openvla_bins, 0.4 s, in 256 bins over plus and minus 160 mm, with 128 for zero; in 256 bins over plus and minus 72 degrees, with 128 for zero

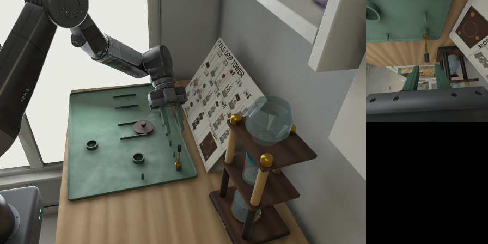R -25 19 927, 23 96 -15, 94 -18 29, 31. Base. Camera 734, 3 -78 -62

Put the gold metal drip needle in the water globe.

135 153 124 128 129 127 73 128 128 128
